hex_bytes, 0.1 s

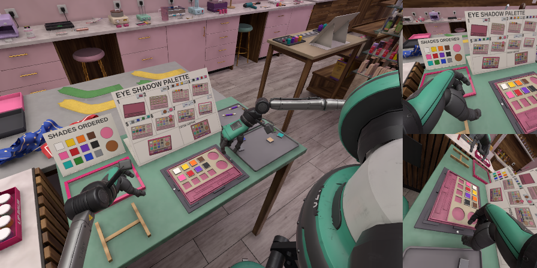R 131 610 600, -1 100 0, -97 -1 -25, 18, tips 15 24 125, 15 70 126, 7 44 75, -10 40 66, -21 39 60. L -188 551 392, 46 82 34, 60 0 -80, 45, tips 15 -6 124, 15 -87 126, 6 -44 74, -10 -40 66, -22 -39 59. Base. Camera 658, 2 66 75, 100 -3 0

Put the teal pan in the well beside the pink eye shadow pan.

7A77147FC7F67F78D7D1C800800800800800800800800800800800800800800800800800800800800800894800800800800800800800800800800800800800800800800800800
